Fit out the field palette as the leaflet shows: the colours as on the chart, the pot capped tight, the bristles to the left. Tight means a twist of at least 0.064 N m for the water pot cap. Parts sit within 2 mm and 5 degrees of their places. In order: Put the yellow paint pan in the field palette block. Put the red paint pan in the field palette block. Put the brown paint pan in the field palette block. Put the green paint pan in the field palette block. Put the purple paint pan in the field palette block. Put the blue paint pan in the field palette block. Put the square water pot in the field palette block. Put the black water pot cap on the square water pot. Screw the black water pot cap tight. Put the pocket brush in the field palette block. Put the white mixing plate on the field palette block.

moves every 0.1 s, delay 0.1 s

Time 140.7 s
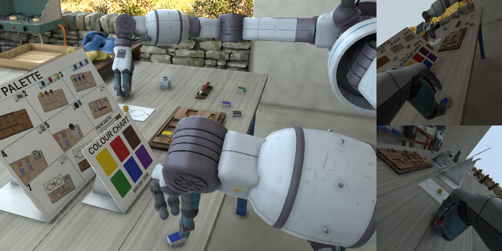C529 R439631560500600500486500401017t522539653i530577654m506575654e546581610 L492621374500600500545500411040t521472653i530412654m505412654e609582331

R499482500
R501476498
R503472494e502483503
R510475486500501500500
R516481477500502500500
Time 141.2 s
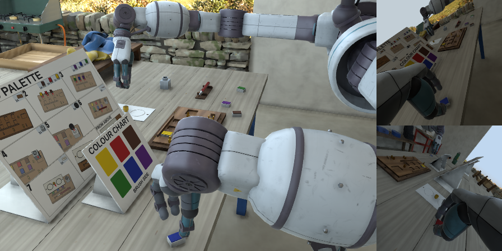C529 R439620558499600500486500401017t522539653i530576654m506575654e546577610 L492621374500600500545500411040t521472653i530412654m505412654e609582331

R521491469500502500500
R521495467499502500500
R522498464499503500500
R522498463499503499500e507500509
R523500464499503499500e506497508
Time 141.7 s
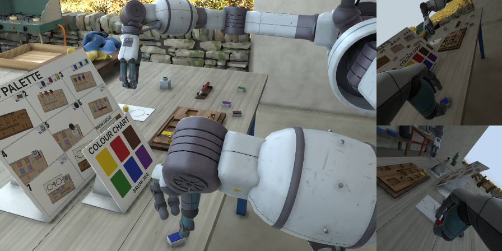C529 R450616542499600501481500402017t522539653i530576654m506575654e549575616 L492621374500600500545500411040t521472653i530412654m505412654e609582331

R523501466499502500500
R523501466500502500500
R523499466500503500500
R524499465499503500500e501496502
R526499465499503500500e501495502
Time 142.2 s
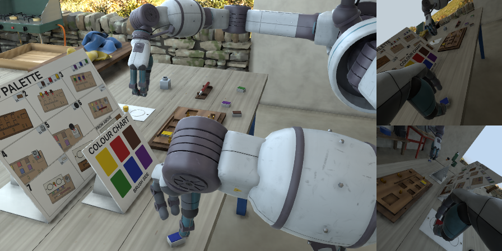C529 R461616524499600501476501403017t522539653i530576654m506575654e551574619 L492621374500600500545500411040t521472653i530412654m505412654e609582331

R525498465499502500500e499495499
R524498464499502500500e498495497
R523500464499502500500
R523500465500503500500
R524500465500503500500
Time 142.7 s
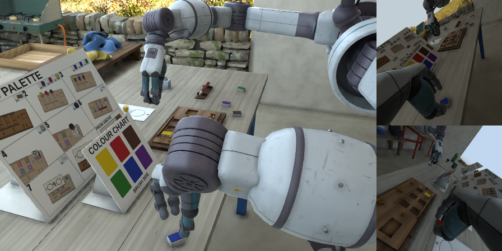C529 R473616506499600500472500404017t522539653i530576654m506575654e551571618 L492621374500600500545500411040t521472653i530412654m505412654e609582331

R524500464499503500500e495492492
R523502465499502499500
R520503467500502500500
R517508472500502500500
R514514479
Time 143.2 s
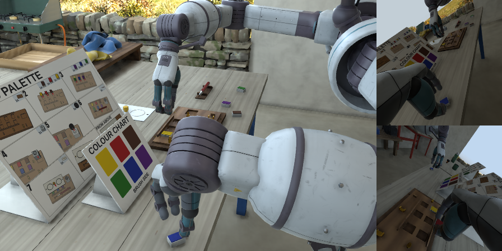C529 R484616489499600501468500405017t522539653i530576654m506575654e547568613 L492621374500600500545500411040t521472653i530412654m505412654e609583331

R509520490e498507497
R504520496e500508500
R501515500
R501509499
R500504499
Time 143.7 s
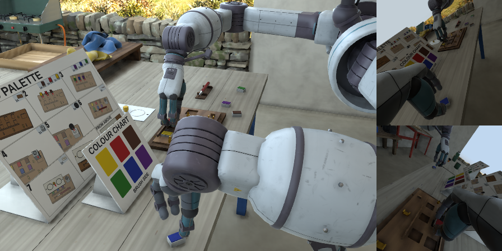C529 R488625485499600501467500406017t522539653i530576654m506575654e546570611 L492621374500600500545500411040t521472653i530412654m505412654e609582331

hold
R500500500
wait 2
R500500500500499500500
R500501500500497500500
R501502499500497500500
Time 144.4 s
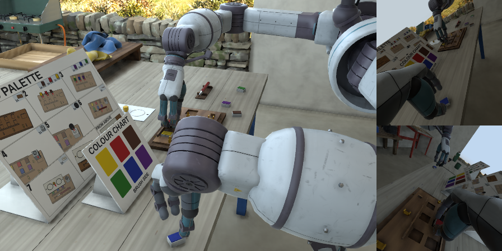C529 R488625485499600500468500405017t522539653i530576654m506575654e546571611 L492621374500600500545500411040t521472653i530412654m505412654e609582331

R501502499500497500500
R501501499500497500500
R501501500500497500500
hold
R500501500
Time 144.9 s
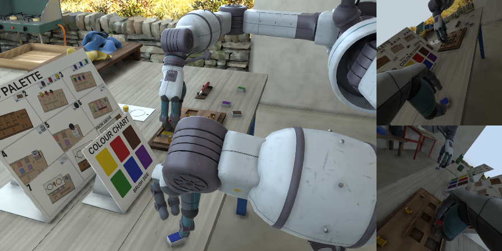C529 R488626484499600500473500404017t522539653i530576654m506575654e546573610 L492621374500600500545500411040t521472653i530412654m505412654e609582331

hold
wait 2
R501501500500499500500
hold
R500502500
hold
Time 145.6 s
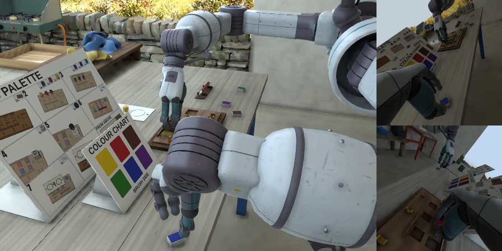C529 R488626484499600500474500403017t522539653i530576654m506575654e546574610 L492621374500600500545500411040t521472653i530412654m505412654e609582331

R500502500
hold
R500501500
hold
R500501500
hold
R500502500
hold
R500502499
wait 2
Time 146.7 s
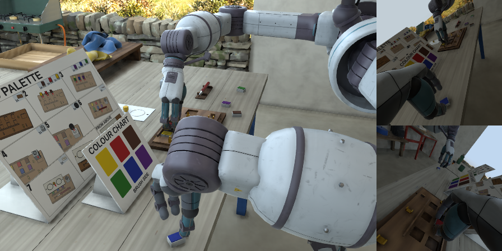C529 R488627484499600500474500403017t521539653i530576654m506575654e546574610 L492621374500600500545500411040t521472653i530412654m505412654e609582331

R500502500
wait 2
R500501500
Rt500507498i499497499m500497499
Rt500502500i500499500m500499500
Rt500499500i501500500m500501500
Ri501500500
Rt500499500i500501500m500501500
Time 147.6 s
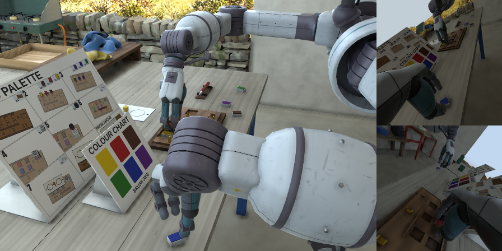C529 R488627484499600500474500403019t521538653i530577654m506576655e546574610 L492621374500600500545500411040t521472653i530412654m505412654e609582331

Rt500498500m500501500
Rt500496500i500503500m500503500
Rt500494500i500504500m500504500
Rt500494500i500505499
R500500500
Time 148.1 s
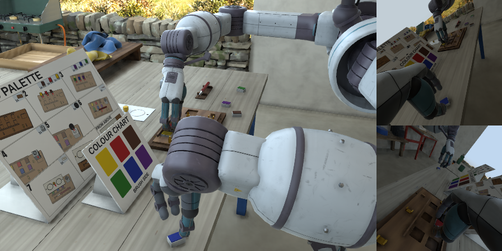C529 R488627484499600500474500403026t521535653i530581654m506580655e546574610 L492621374500600500545500411040t521472653i530412654m505412654e609582331

Rt500497500i500501500
R500498500i500498501
R500495500t500501500i499501501m500502500
R501490500m500501499
R501488500t501504500i500501500m500500499e500491500
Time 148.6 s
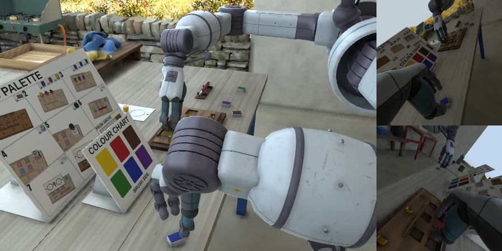C529 R488626484499600500474500403030t521532653i530583654m506582655e546574610 L492621374500600500545500411040t521472653i530412654m505412654e609582331

R501485500t501502500e500490500
R500485499t500499500m500502500e500491500
R500490499i500501500e500495500
R499496500e500498500
hold
